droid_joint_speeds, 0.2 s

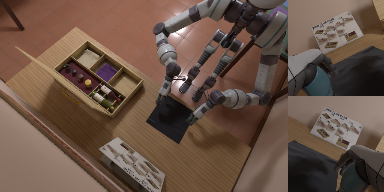R joints 51 41 -40 113 17 -63 53, 749 -153 885, 26 17 -95, 97 -1 26, 59, tips 21 19 153, 30 98 155, 5 98 155. L joints 49 32 -38 113 13 -67 49, 741 87 883, 25 -18 -95, -97 2 -26, 59, tips 21 -18 153, 30 -98 155, 5 -98 155. Torso joints 482. Base. Camera 1333 -40 2197, -37 -17 -91, -58 81 8

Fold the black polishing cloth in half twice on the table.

[-0.07, -0.03, -0.02, -0.10, -0.08, 0.12, 0.00, 0.51, 0.000, 0.000, 0.000, 0.000, 0.000, 0.000, 0.000, 0.000, 0.000, -0.08, -0.03, -0.02, -0.09, -0.08, 0.13, 0.00, 0.50, 0.000, 0.000, 0.000, 0.000, 0.000, 0.000, 0.000, 0.000, 0.000, 0.000, 0.000, 0.000, 0.00]
